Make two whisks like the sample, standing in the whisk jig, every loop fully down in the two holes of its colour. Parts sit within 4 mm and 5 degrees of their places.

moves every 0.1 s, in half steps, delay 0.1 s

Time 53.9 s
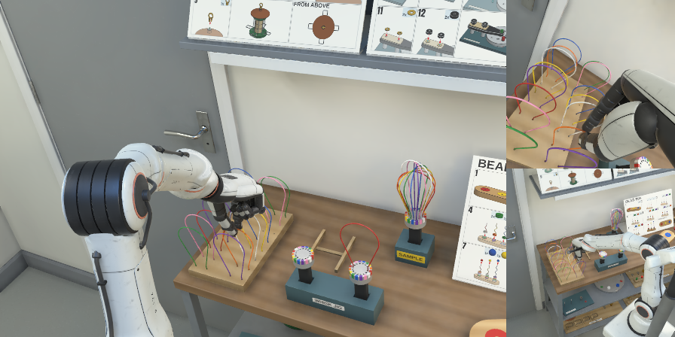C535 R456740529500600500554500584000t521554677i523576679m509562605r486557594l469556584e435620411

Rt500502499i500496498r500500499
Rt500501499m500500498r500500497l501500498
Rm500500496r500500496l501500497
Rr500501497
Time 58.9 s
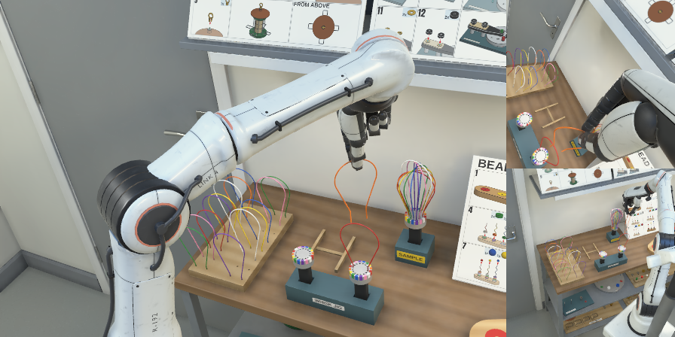C535 R527672493500600500490500600000t521554677i524574678m509562600r486557589l470556580e448620405

hold
R497498499
Rt501503499i500499500
hold
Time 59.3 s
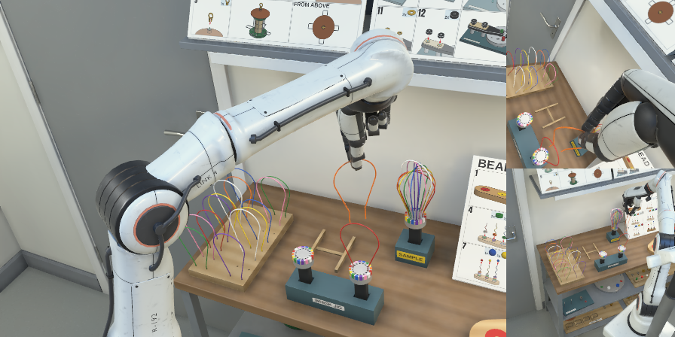C535 R526672492500600500490500600000t521554677i524574678m509562600r486557589l470556580e448620405

Rt501504499i500498499m500500499r500501499
R500502500t500503499i500496499m500500498r500501498l501501499
R501506502l501501498
R500508504501500502500m500500498
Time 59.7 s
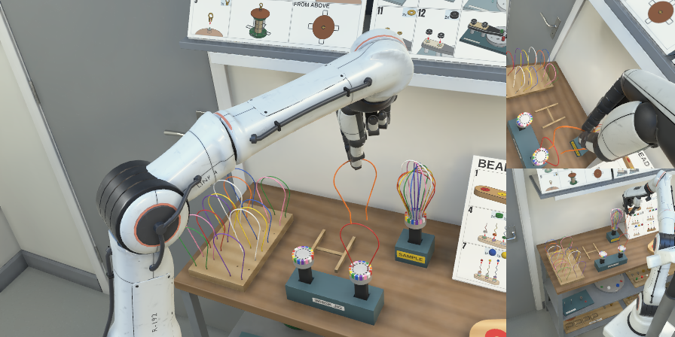C535 R526672493500600500490500600000t522555676i524575678m509562600r486558589l470556580e448620405

R500508504r500500499
R501508502
R501508502
R500514500
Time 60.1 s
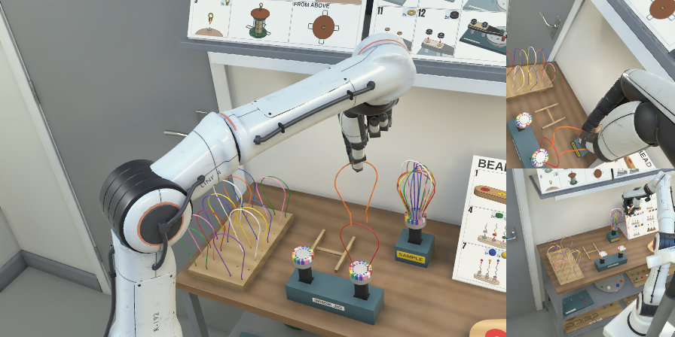C535 R527674494499600500490500600000t521555676i523575679m509562597r486558587l470557579e449621405

R500522500
R499526498
R497526499502502499500
R497534499502506499500
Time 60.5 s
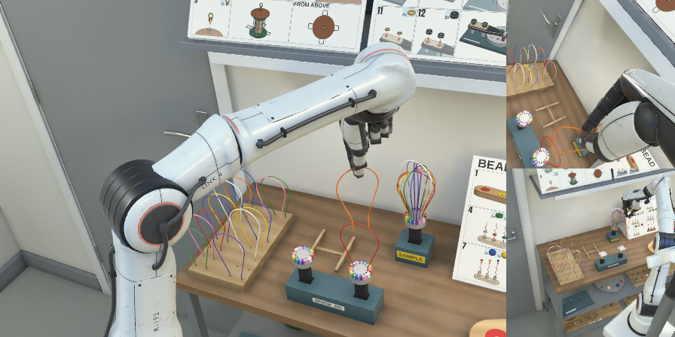C535 R527679494499600500490500599000t521555676i523575679m509562597r486558587l470557579e449621405

R498546497500512500500
R498556497500520500500
R497562495502526499500
R497564495502528499500
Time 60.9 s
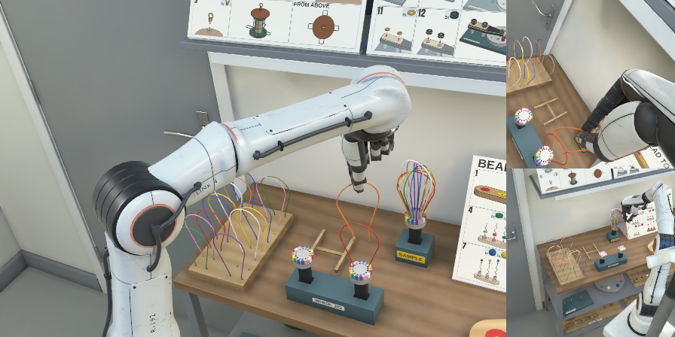C535 R527687494499600500497500600000t521555676i523575679m509562597r486558587l470557579e446620404

R498558497501526497500
R498550497501518497500
R499536498
R499524498
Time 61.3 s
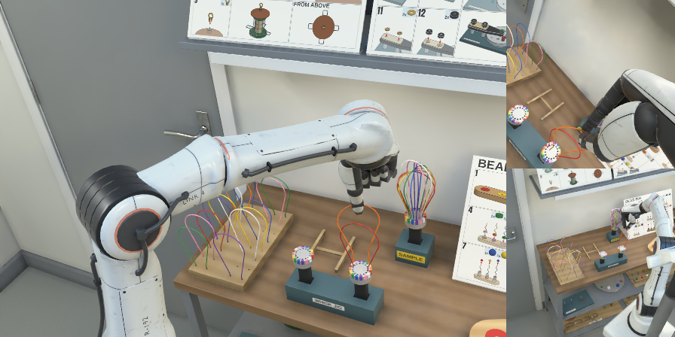C535 R527702493499600500517500599000t521555676i523575679m509562597r486558587l470557579e442619401

R499516498
hold
R499502498
R500498500500502500500
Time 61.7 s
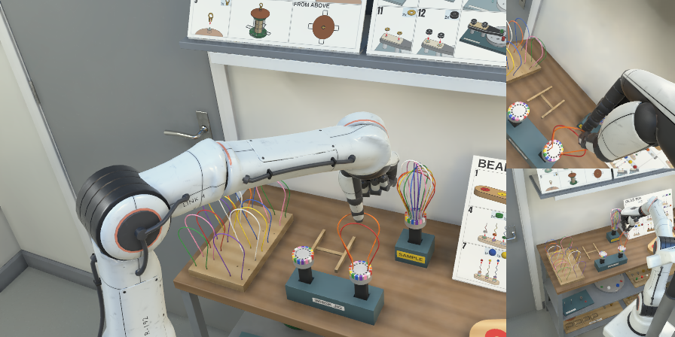C535 R527706493499600501517500598000t521555676i523575679m509562597r486558587l470557579e443619402

hold
hold
R497500499
hold
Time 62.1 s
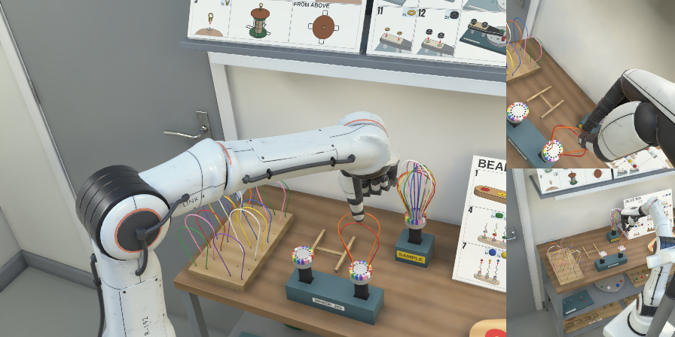C535 R527706493499600501518500598000t521555676i523575679m509562597r486558587l470557579e443619402

hold
hold
hold
R499498498500498500500
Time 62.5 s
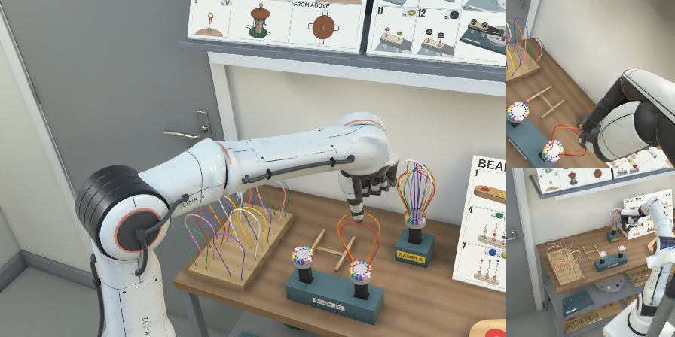C535 R527706493499600501518500598000t521555676i523575679m509562597r486558587l470557579e442619402

R499498498503498501500
hold
R498500497504498500500
R500498496504498500500
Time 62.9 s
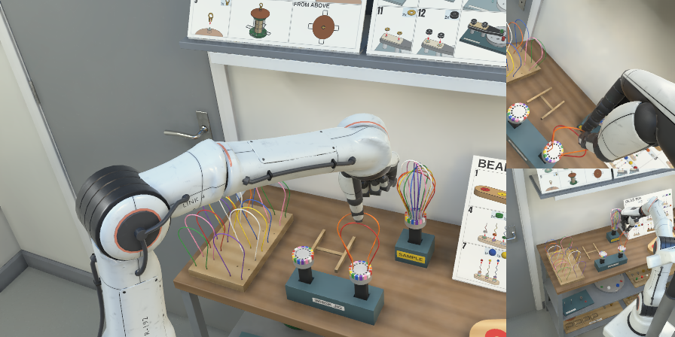C535 R526706493499600502517498598000t521555676i523575679m509562597r486558587l470557579e443619401

R500498496504498500500
R498498497504498500500
R498500497506498501500
hold
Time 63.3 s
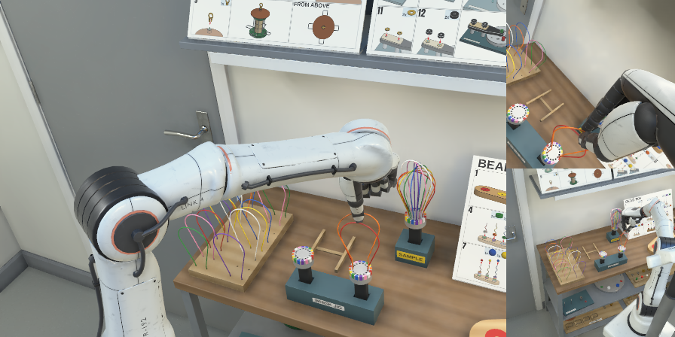C535 R526706492499600505516495599000t521555676i523575679m509562597r486558587l470557579e442619401

R499500498503500501500
hold
R499498498
hold
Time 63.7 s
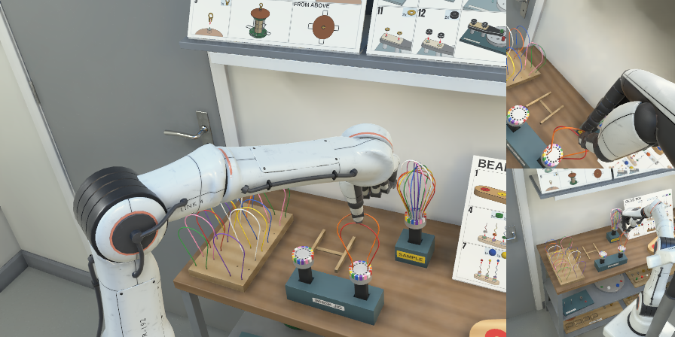C535 R526706492499600507515493599000t521555676i523575679m509562597r486558587l470557579e442619401

hold
hold
hold
hold
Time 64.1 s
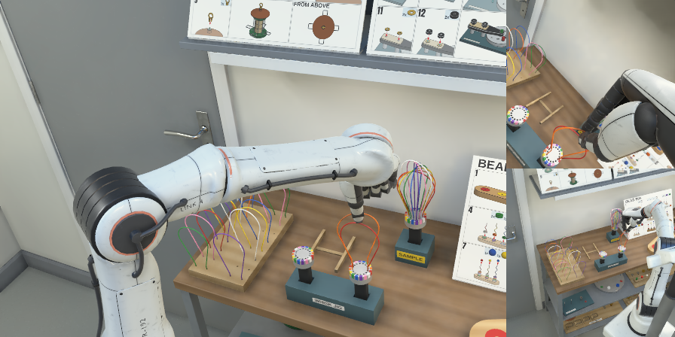C535 R526706492499600507515493599000t521555676i523575679m509562597r486558587l470557579e442619401

hold
hold
hold
hold
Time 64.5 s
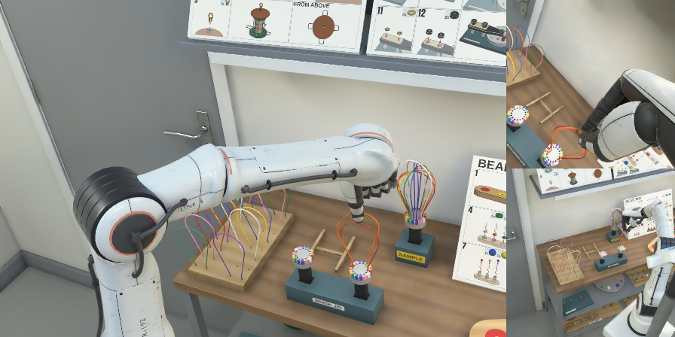C535 R526706492499600507515493599000t521555676i523575679m509562597r486558587l470557579e442619401

hold
R499498498502500499500
hold
R499498498504500500500
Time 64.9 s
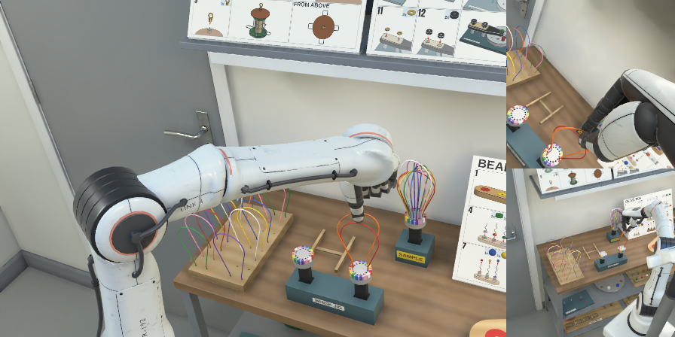C535 R526706492499600508515492599000t521555676i523575679m509562597r486558587l470557579e442619400

hold
R498500497504500500500
R498500497504500500500
R499498498504500500500
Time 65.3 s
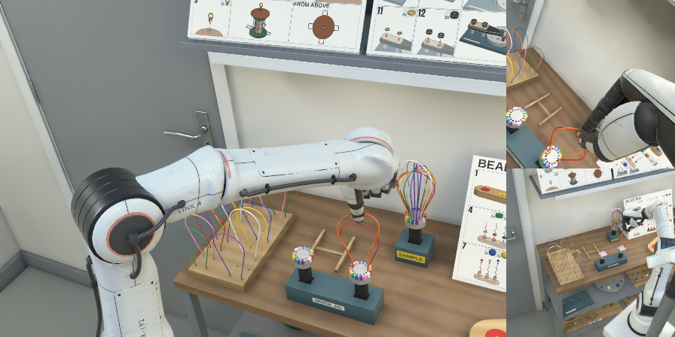C535 R526706492499599511515490598000t521555676i523575679m509562597r486558587l470557579e441619400

hold
hold
R499500498
hold
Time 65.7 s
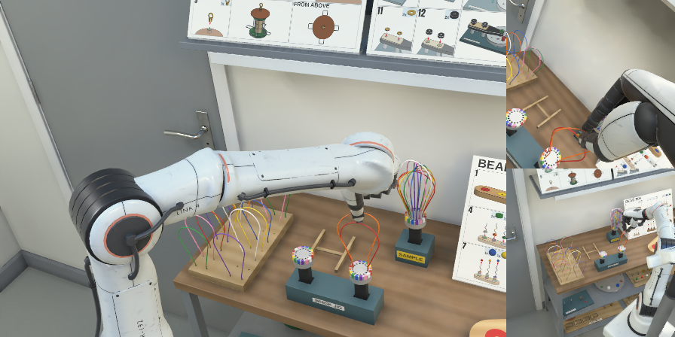C535 R526705492500599513515488598000t521555676i523575679m509562597r486558587l470557579e441619400

hold
hold
hold
hold
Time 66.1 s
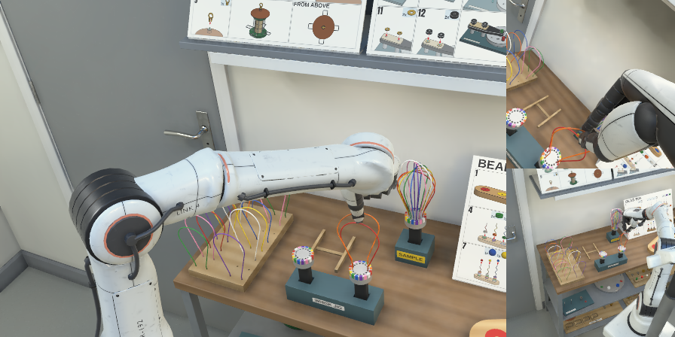C535 R526705492499599513515488598000t521555676i523575679m509562597r486558587l470557579e441619400

hold
hold
hold
R498500501
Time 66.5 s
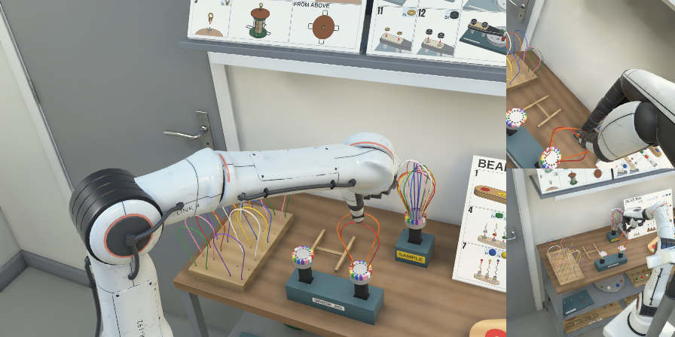C535 R526705492499599513515488598000t521555676i523575679m509562597r486558587l470557579e441619400

R499502503
R499502503
R499500506
R499500506
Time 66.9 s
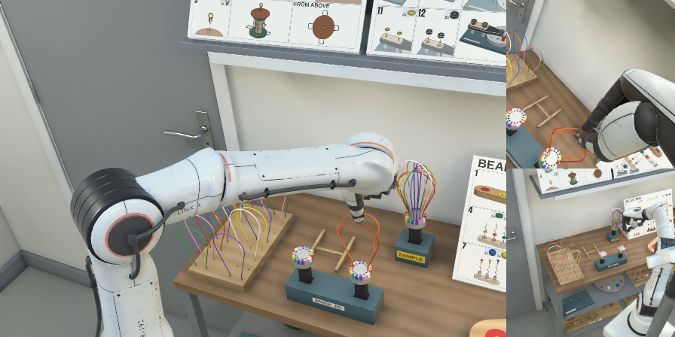C535 R526706493499599512515488598000t521555676i523575679m509562597r486558587l470557579e441619400

R499502506
R500502504
R499502503
R498502501
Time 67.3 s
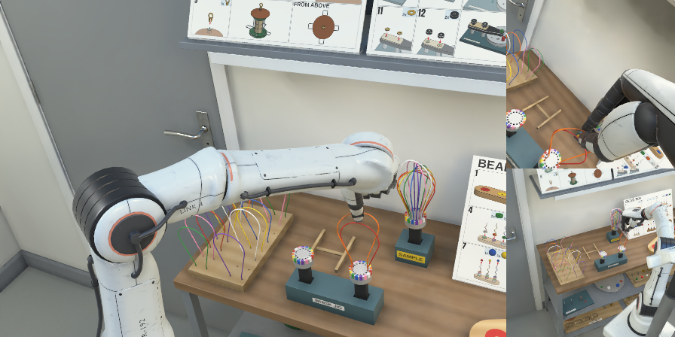C535 R527707494499599512515488598000t521555676i523575679m509562597r486558587l470557579e442619400

R498504501
R500506500
R499506498
R499508498
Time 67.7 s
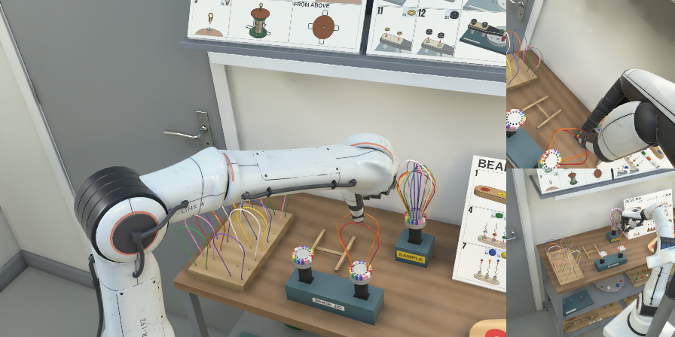C535 R527707494499599512515488598000t521555676i523575679m509562597r486558587l470557579e442619401

R498510501
R499510503t500499500i500501500
R500510504t500496500i499506500m500500502r500500502l500499502
R499508503t500491501i499512501m500500505r500500503
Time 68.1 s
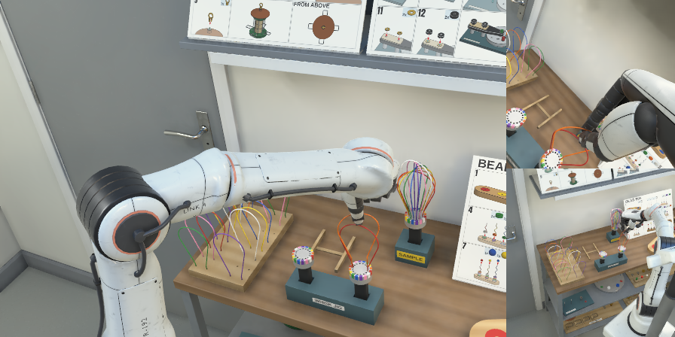C535 R527710495499599513515488598000t522556676i524573678m509562597r486558587l470557579e443619401

Rt500494501i499510500m500499505l500498504
Ri499505500m500499504r500500503l500500502
Rm499500503r500500503l501500503
Rt500501500r500500503
